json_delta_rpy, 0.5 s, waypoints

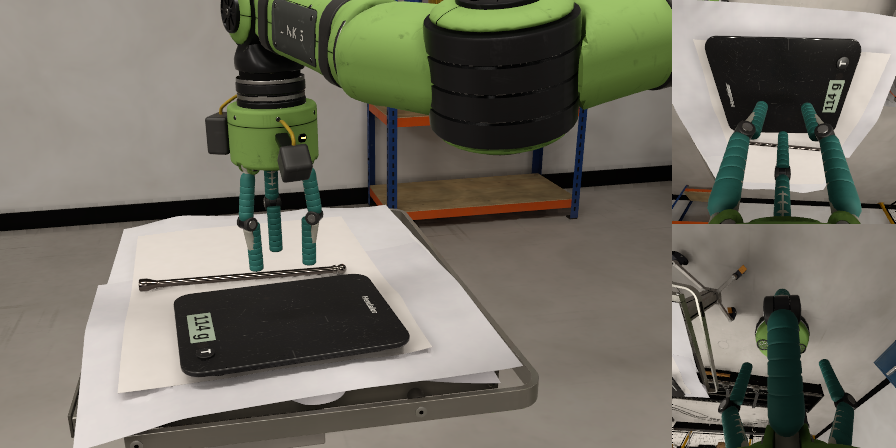R 516 -329 995, 0 0 -100, 0 -100 0, 102. L 504 366 884, -1 0 -100, 20 98 0, 46. Camera 61 883 1150, 55 -76 -33, -81 -58 -2

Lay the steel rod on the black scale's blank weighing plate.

{"right": {"position": {"x": -0.3, "y": -0.5, "z": -0.2}, "rotation": {"roll": 0.1, "pitch": 0.0, "yaw": 0.0}}, "left": {"position": {"x": 110.4, "y": -84.2, "z": -46.0}, "rotation": {"roll": 0.0, "pitch": -0.3, "yaw": -5.9}}}
